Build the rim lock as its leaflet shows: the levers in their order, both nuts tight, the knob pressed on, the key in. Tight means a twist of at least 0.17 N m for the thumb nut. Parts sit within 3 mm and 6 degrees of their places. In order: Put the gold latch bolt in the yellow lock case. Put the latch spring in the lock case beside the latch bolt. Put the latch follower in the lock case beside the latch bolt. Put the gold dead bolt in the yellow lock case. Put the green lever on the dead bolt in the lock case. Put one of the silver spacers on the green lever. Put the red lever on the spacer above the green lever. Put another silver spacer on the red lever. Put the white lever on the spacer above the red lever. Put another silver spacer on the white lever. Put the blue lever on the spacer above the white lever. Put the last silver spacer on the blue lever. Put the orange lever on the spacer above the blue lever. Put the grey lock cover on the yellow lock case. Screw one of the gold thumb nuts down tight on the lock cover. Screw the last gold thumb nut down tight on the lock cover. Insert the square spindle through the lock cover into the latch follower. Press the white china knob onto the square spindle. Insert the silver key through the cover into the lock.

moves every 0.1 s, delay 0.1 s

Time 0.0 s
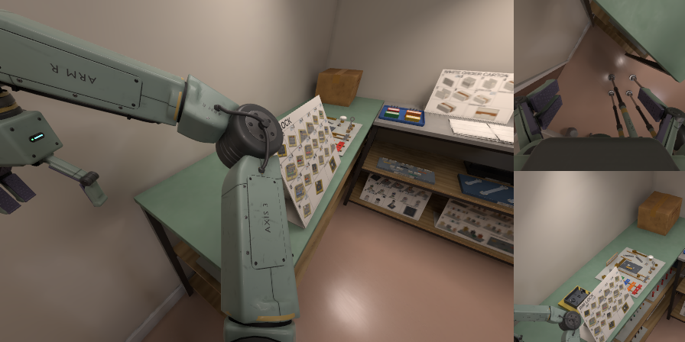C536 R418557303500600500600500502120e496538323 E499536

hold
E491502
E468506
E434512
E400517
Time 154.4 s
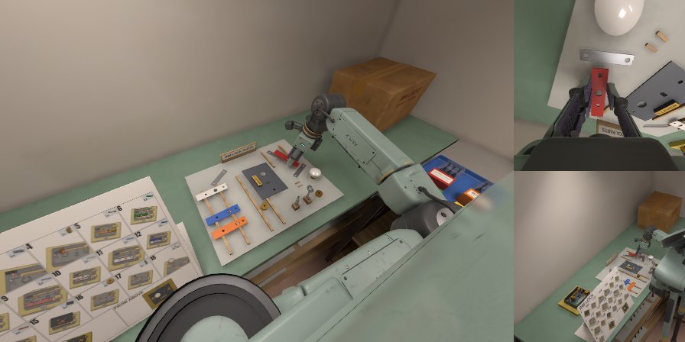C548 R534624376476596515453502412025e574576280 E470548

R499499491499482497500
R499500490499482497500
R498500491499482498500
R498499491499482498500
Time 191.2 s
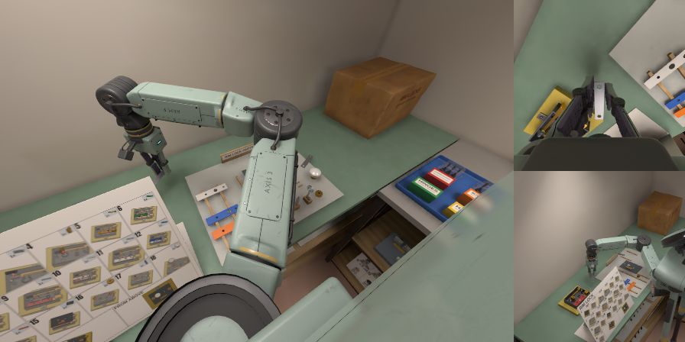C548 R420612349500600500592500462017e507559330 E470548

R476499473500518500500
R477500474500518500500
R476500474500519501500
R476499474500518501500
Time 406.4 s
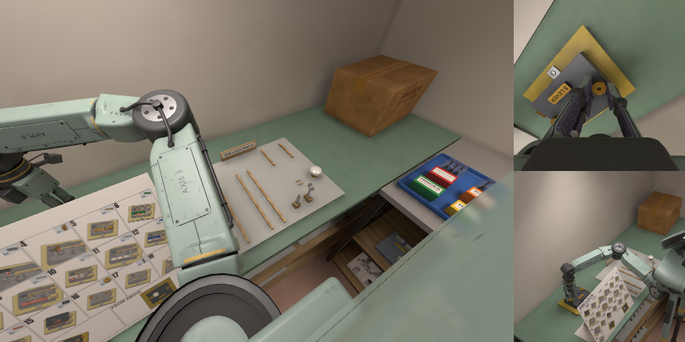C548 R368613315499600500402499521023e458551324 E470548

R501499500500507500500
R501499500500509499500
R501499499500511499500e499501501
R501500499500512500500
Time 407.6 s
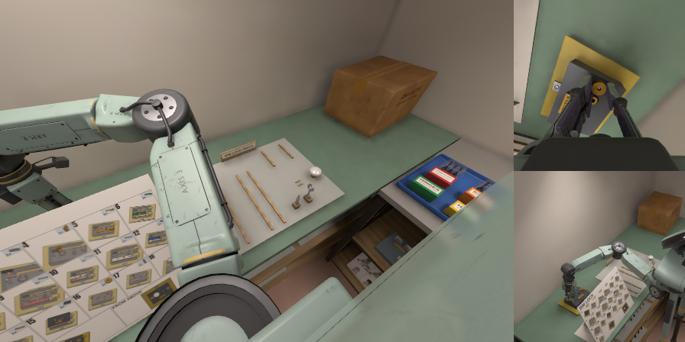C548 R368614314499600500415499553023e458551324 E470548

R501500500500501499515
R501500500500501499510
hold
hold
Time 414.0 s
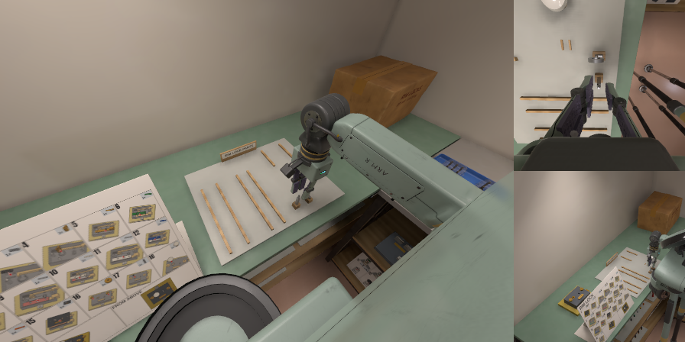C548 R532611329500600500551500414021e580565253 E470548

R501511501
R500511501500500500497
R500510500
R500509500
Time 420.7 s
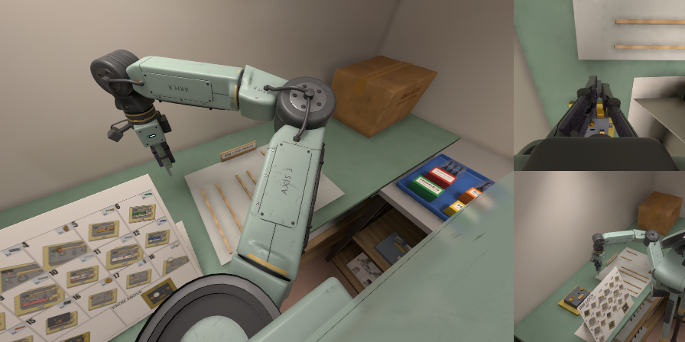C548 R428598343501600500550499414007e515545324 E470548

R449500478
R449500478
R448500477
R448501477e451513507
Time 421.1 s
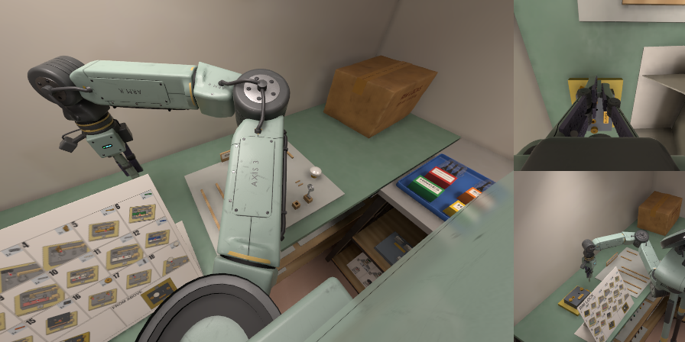C548 R406598333501600499550499414007e496544327 E470548

R449501478501499501500
R451502479
R456503480
R461506483500500501500
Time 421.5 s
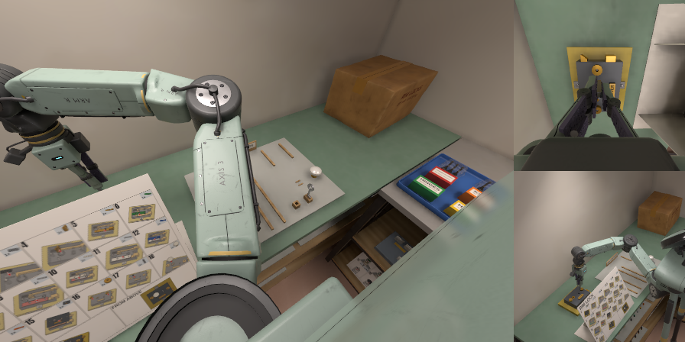C548 R386598324501600500551500414007e476547327 E470548

R472509488
R480511491
R488509495
R492506498
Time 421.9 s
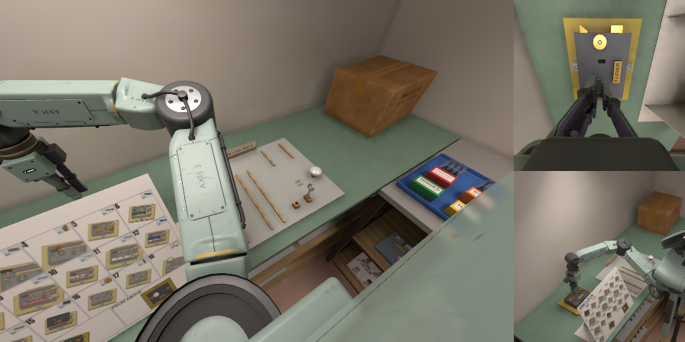C548 R377602320500600500551500414007e467549326 E470548

R497502499
R499501499
hold
hold
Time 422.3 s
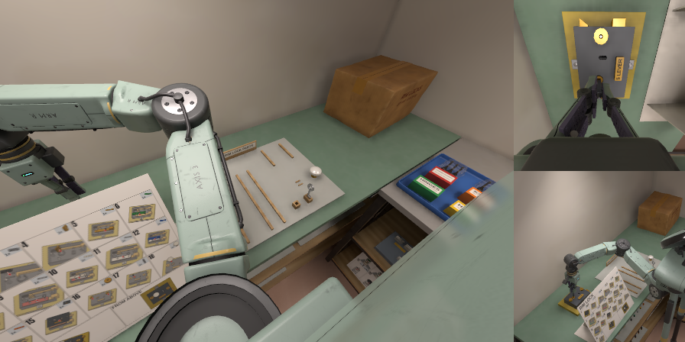C548 R376603320500600500551500414007e466549326 E470548

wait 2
R500501501
hold
R500502501
R500502501
R500503501
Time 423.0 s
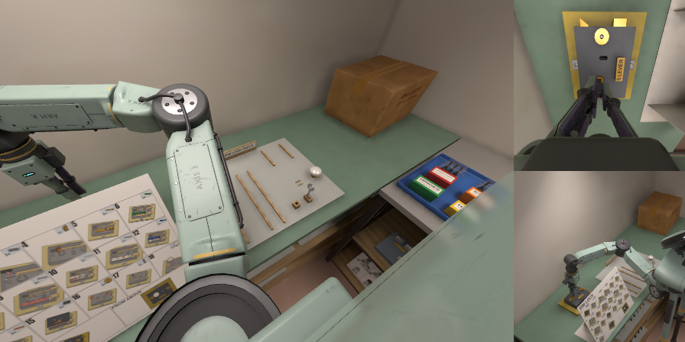C548 R376604320500600500551500414007e466550326 E470548

R500502501499500500500
hold
hold
hold
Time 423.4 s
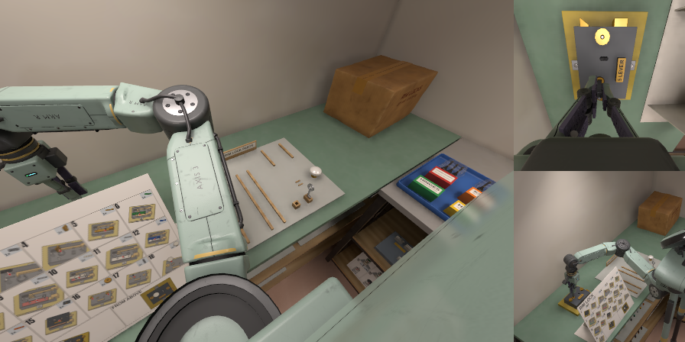C548 R376604321500600499551499414007e466550326 E470548

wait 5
R500501500
hold
R501501499
R501501499
hold
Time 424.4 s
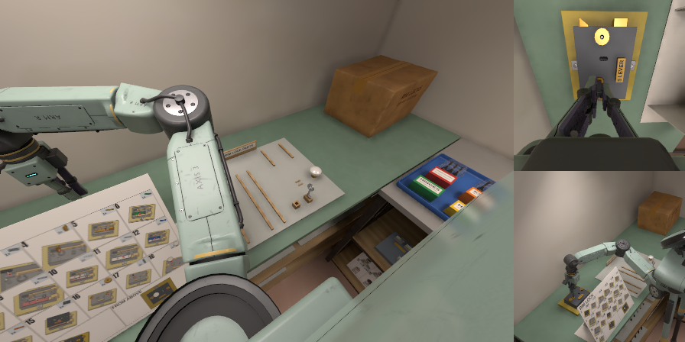C548 R376605320500600499551499414007e466550326 E470548

R500502501
hold
R499502500
hold
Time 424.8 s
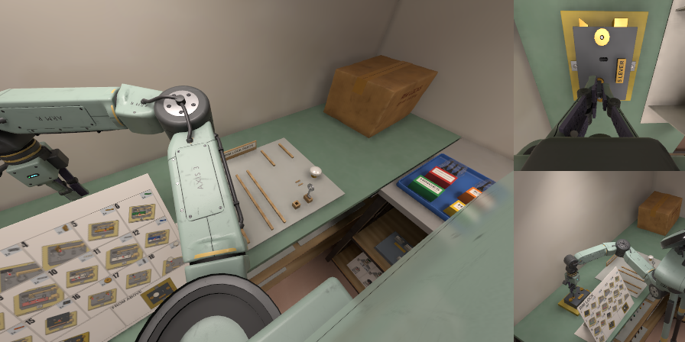C548 R376605321500600499551499414007e466551326 E470548

R500501500
hold
hold
hold
hold
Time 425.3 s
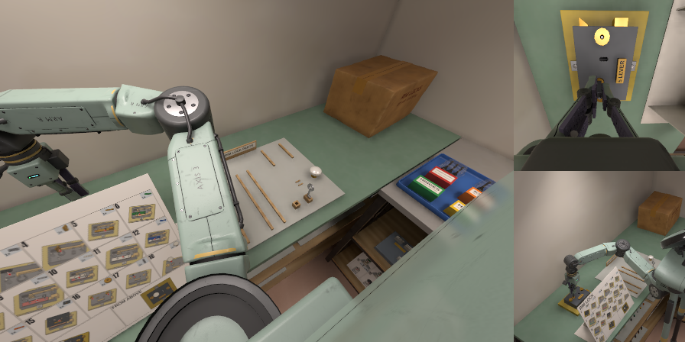C548 R376606321500600499551499414007e466551326 E470548

hold
R500501499
hold
R500502500
R500503500
R500505500
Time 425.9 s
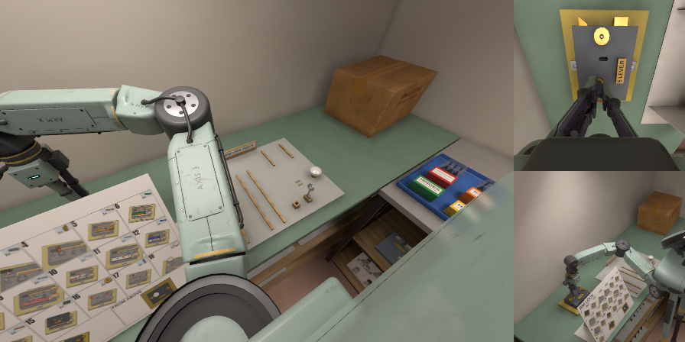C548 R376606320500600499551499414007e466551326 E470548

R500506500
R500506500
R500506500
R500506500
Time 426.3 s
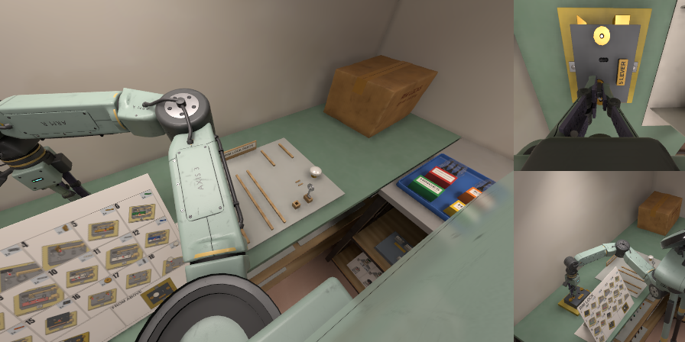C548 R376609320500600499551499414007e466552327 E470548

R500506500
R500506500
R500506500
R500504500
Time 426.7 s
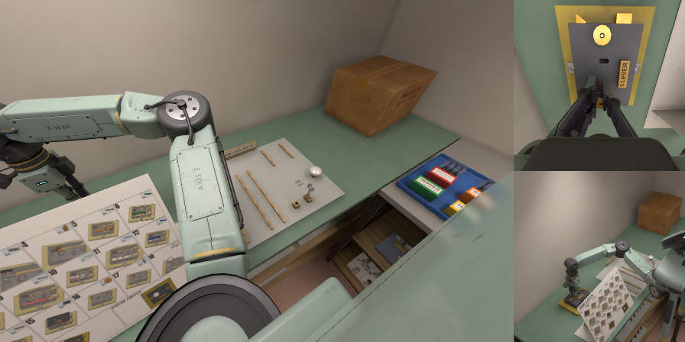C548 R376612320500600499551499414007e466553327 E470548

R500503500
R500502500
R500502500
R500502500
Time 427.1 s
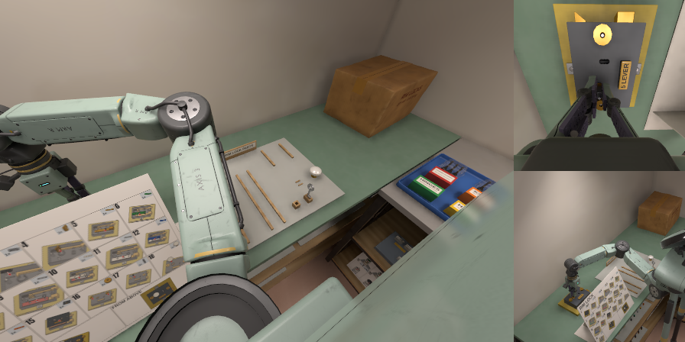C548 R376613321500600499551499414007e466554327 E470548

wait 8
R500502500
R500503500
hold
R500504500
hold
hold
hold
hold
hold
hold
hold
R500502500
R500501500
hold
hold
R500501500500500500514
R500501500500500500511
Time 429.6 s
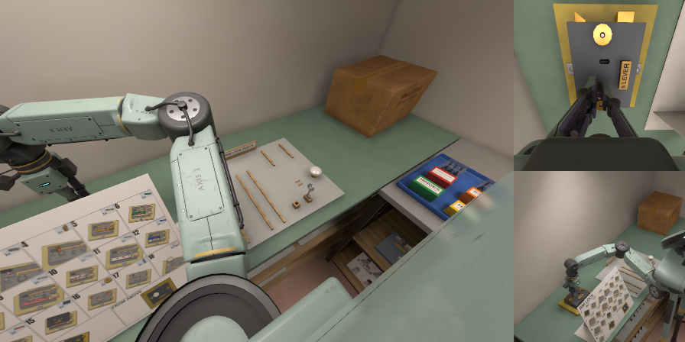C548 R376613321500600499551499414008e466554327 E470548

hold
hold
hold
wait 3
R500497500
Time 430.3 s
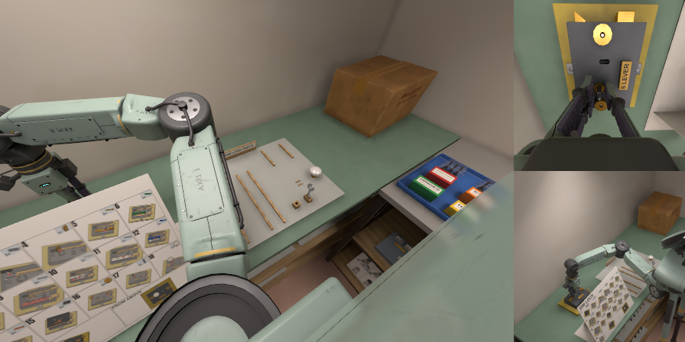C548 R376613320500600499551499414018e466554327 E470548

R500493500
R500488500
R501485501
R505483503
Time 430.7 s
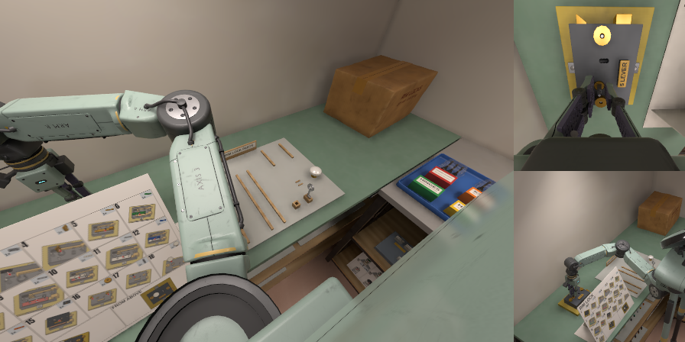C548 R376609321500600499551499414018e466552327 E470548

R511483505
R522487509
R531492513500500500503
R540495518
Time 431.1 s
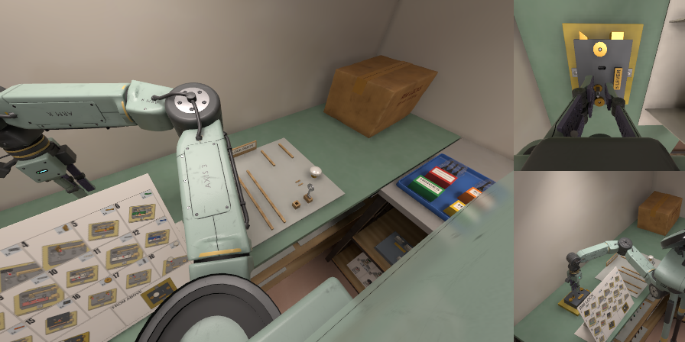C548 R384603324499600499551500414019e475549328 E470548

R545497520500500500505
R549498521
R550500521500500499503
R551500521
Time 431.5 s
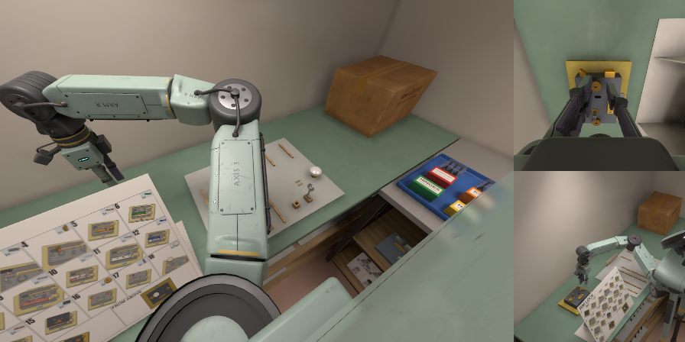C548 R404602333499600500551500414027e494549329 E470548

R551500520499500499503
R549499519
R549499520500500499503
R550500521
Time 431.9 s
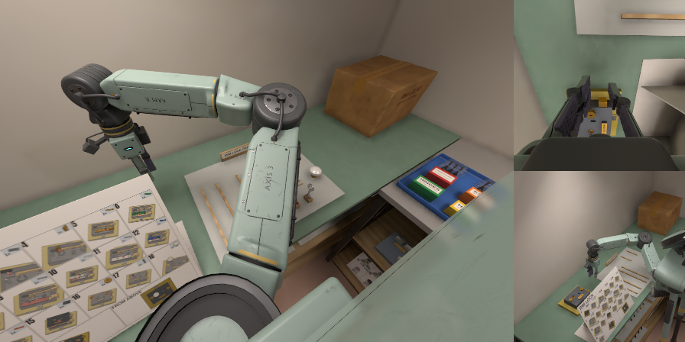C548 R425602341499600500551500414033e514550327 E470548

R550500521500500500503
R550500521
R551500520499500499503
R551501520
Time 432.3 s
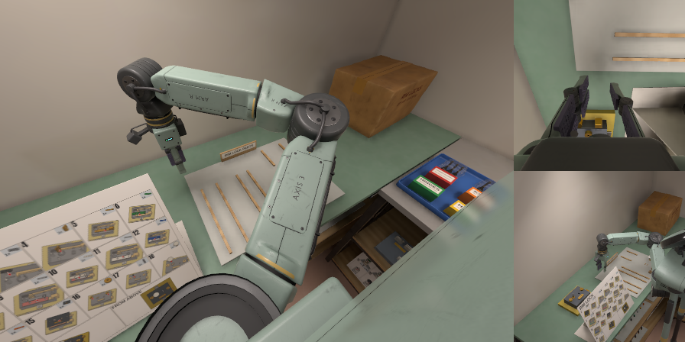C548 R446602350499600499551500414039e531553321 E470548

R550501519500500499503
R552502517
R553502513
R552502508
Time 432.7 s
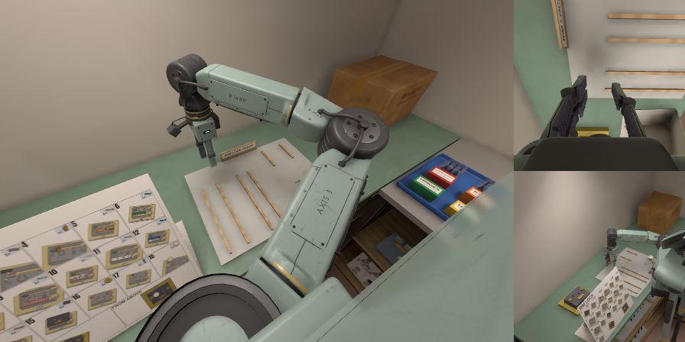C548 R467602356500600499551499414042e545556313 E470548

R554503506501500500505
R554503505
R555504505500500499504
R554504504e524501472
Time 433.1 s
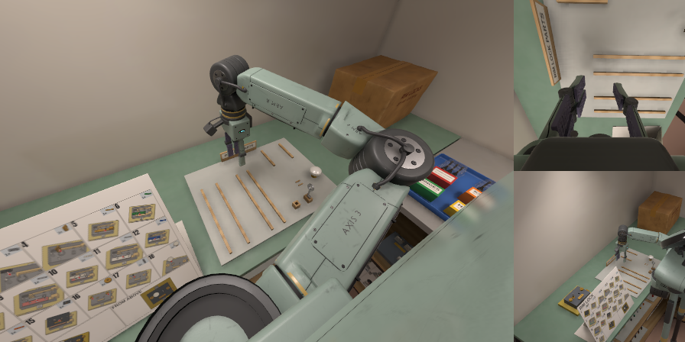C548 R490604359499600500551500414049e558559301 E470548

R553504504
R554504503
R554505503500500500505
R554505504
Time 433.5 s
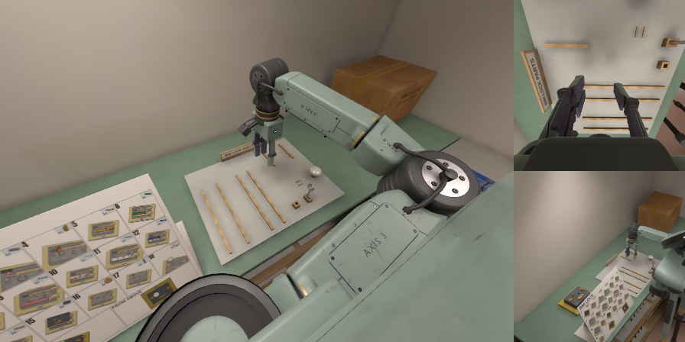C548 R512606360499600500551500414053e567561290 E470548

R554504505500500500504e513499476
R555504504
R552504503501500499500
R546506502
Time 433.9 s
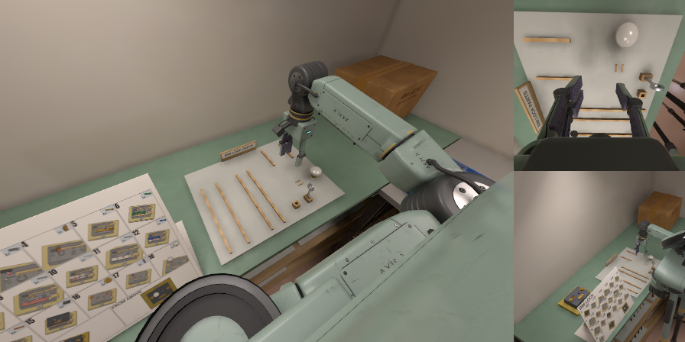C548 R534607362499600500551500414057e572562281 E470548

R538509501
R529513499
R522515498500500499505
R517514498
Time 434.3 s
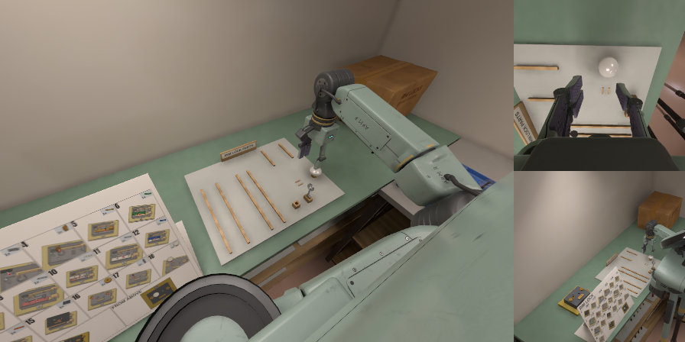C548 R547612362500600500551500414057e574565276 E470548

R515513498
R511511498500500500496
R507507498
hold
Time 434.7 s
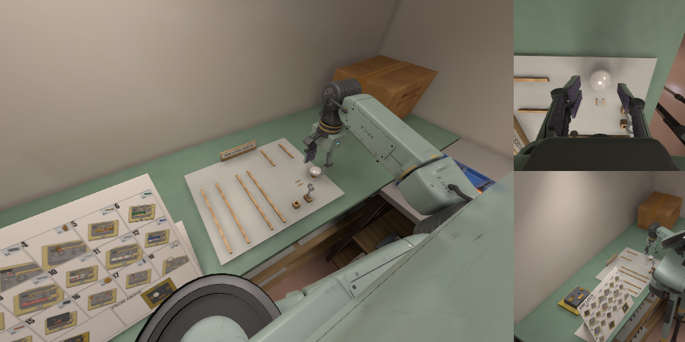C548 R552617361500600500551500414058e575567274 E470548

hold
hold
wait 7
R501502501
R501503501
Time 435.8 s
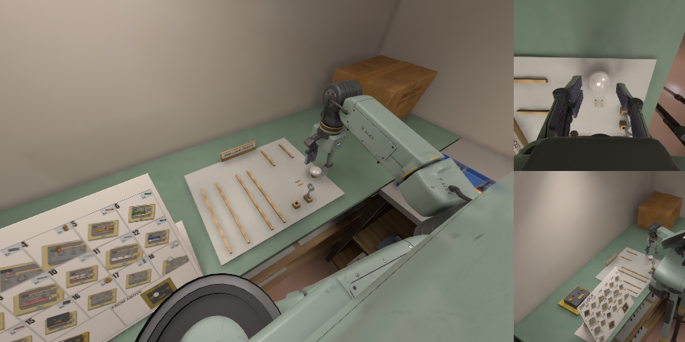C548 R552617361500600500551500414058e575567274 E470548

R501506501
R501509500500500500497
R501511500
R501511500499500500493
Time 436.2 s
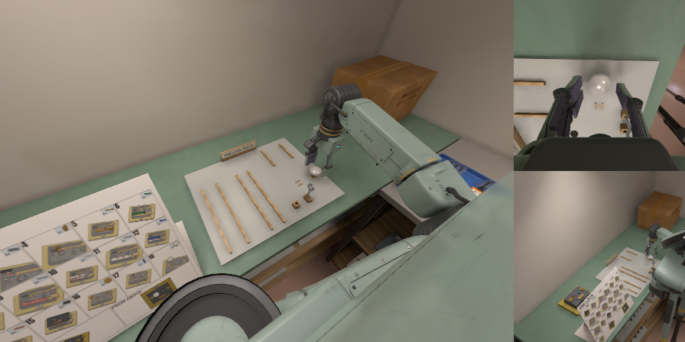C548 R553620361500600500551500414055e576569274 E470548

R500509500
R500508500
R500506500
R500504500
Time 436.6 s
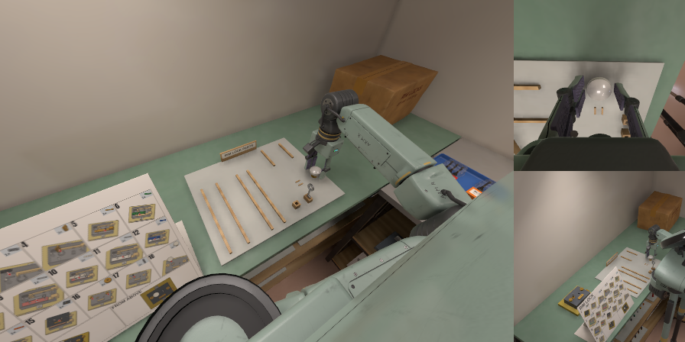C548 R553623361500600499551499414050e576571274 E470548

hold
hold
R500500500500501500503
R500500500500501500503
R500500500500500500503
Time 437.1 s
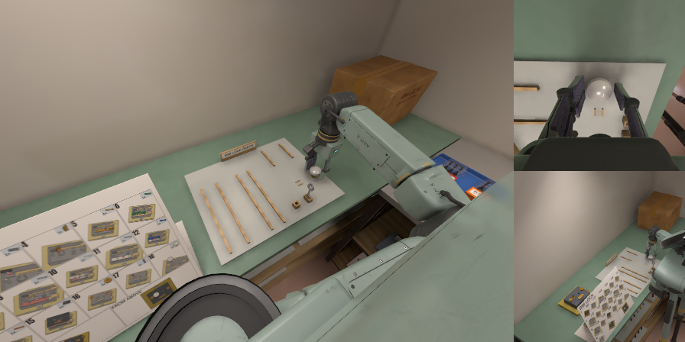C548 R553624361500600499551499414051e576571274 E470548

R500500500500500500496
hold
hold
R500500500500500500481
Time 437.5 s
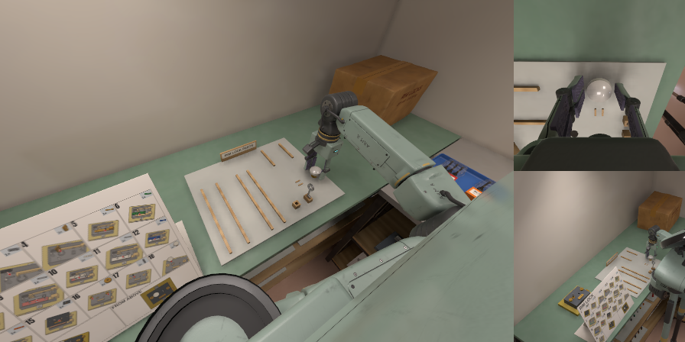C548 R553624361500600499551499414049e576571274 E470548

hold
hold
hold
hold
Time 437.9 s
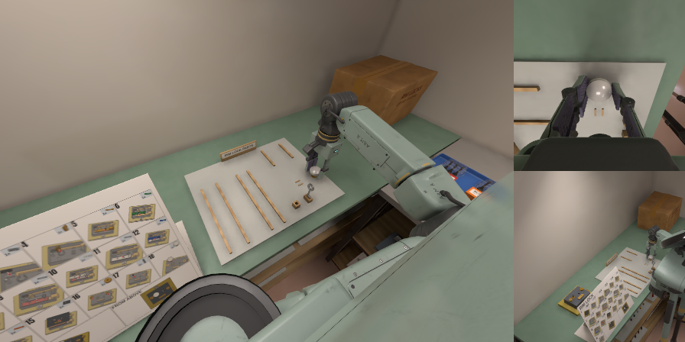C548 R553624361500600499551500414040e576571274 E470548

hold
hold
hold
hold
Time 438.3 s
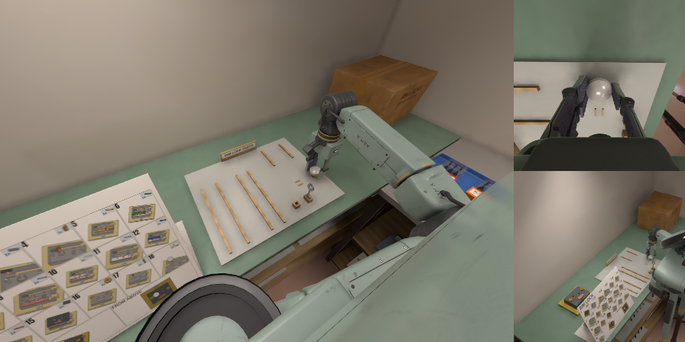C548 R553624361500600499551500414039e576571274 E470548

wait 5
R500498500
R500495500
R499490501
R496485502
R489478504
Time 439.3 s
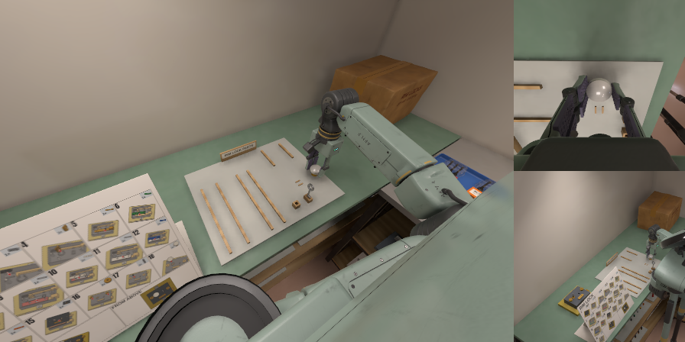C548 R552620361500600499551499414039e575569275 E470548

R482474506
R473471508
R466472508
R457478505
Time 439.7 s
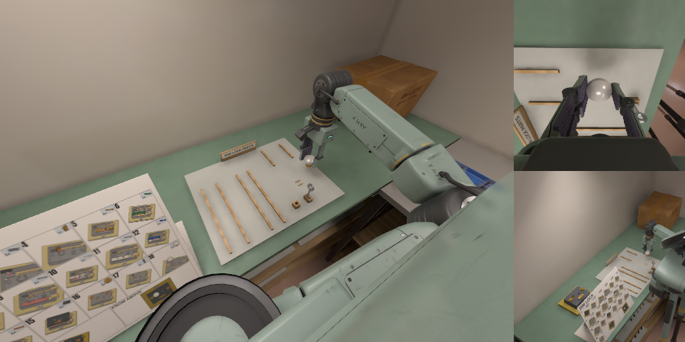C548 R542609364500600499551499414039e572563280 E470548

R450484501
R447490497
R445492496
R444493495
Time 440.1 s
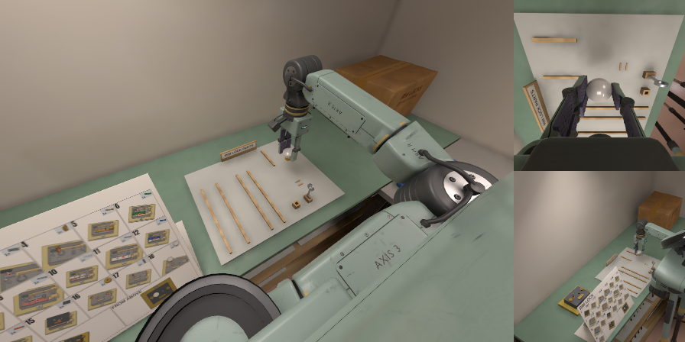C548 R520604364500600499551499414039e567559288 E470548

R446493495
R444492495
R445493495
R446493495
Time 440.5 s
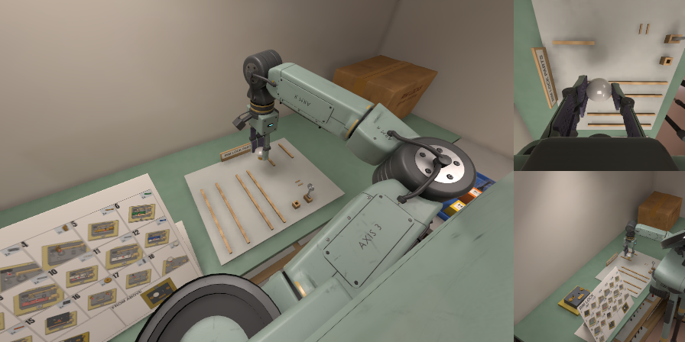C548 R498601362500600499550499414039e559555298 E470548

R444493495
R444493496
R444493496
R445493496
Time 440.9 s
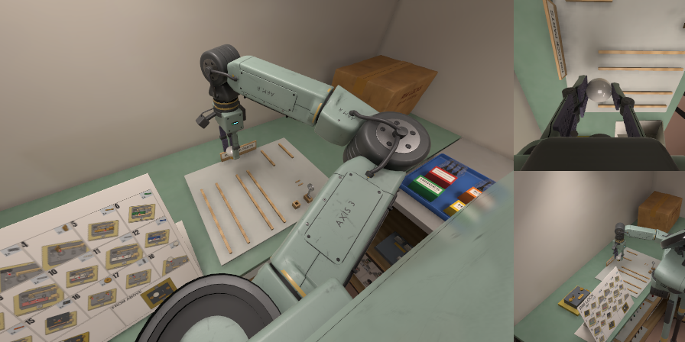C548 R475598360500600499551499414039e547551309 E470548

R445493494
R445494490
R446495485
R448498481
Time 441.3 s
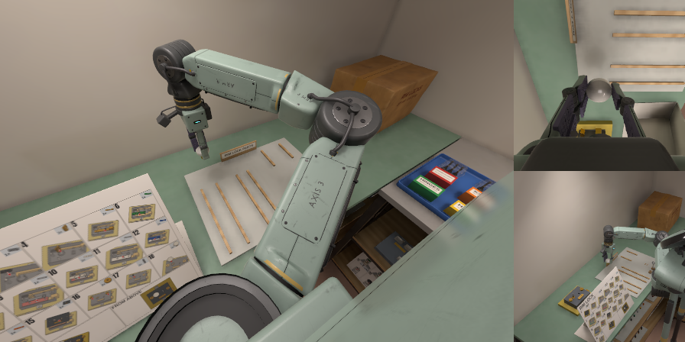C548 R452596356500600499551499414039e532547318 E470548

R449499478
R449500476
R450500476
R450500476
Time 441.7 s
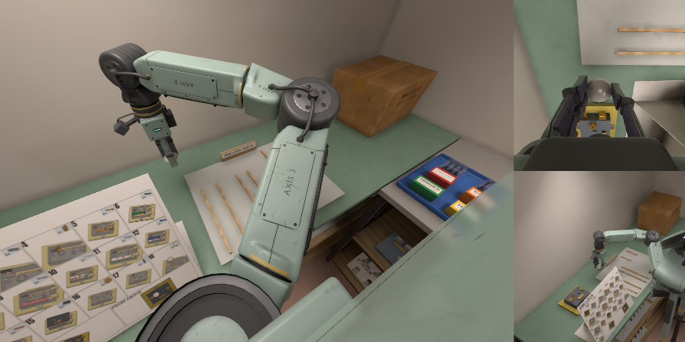C548 R430596346500600499551499414039e517545324 E470548

R449500476
R449500476500499501500e456502510
R448500476e454510510
R450501476
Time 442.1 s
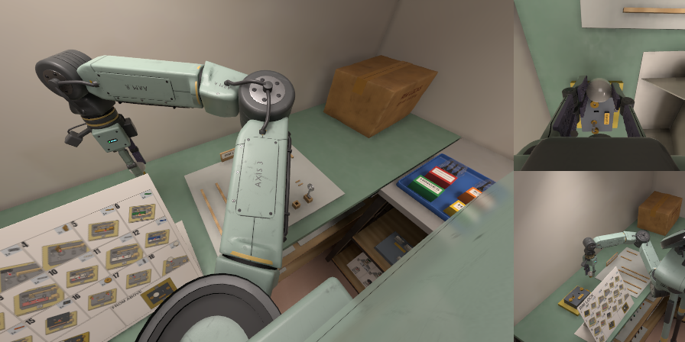C548 R409596336500600499551499414039e498546328 E470548

R450501476
R450500476
R451500477
R457503480
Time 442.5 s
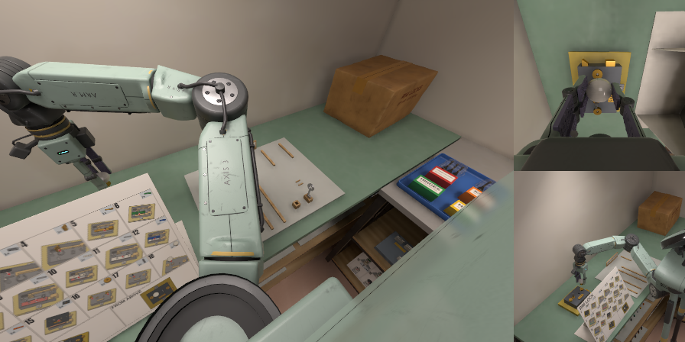C548 R388596326500600499551499414039e478546327 E470548

R466506484501500501500
R475509488
R482509491
R488508495
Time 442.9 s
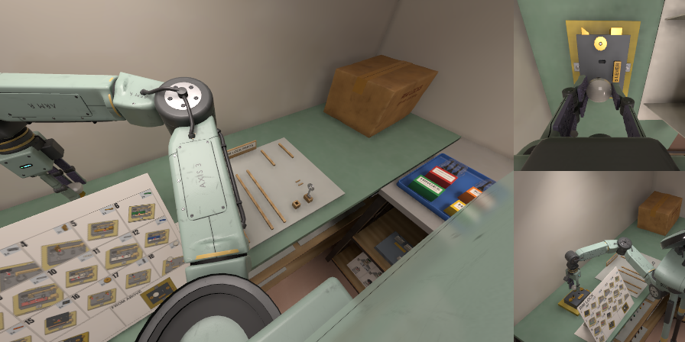C548 R377599321500600500551500414039e467547325 E470548

R492505496
hold
R499500499
hold
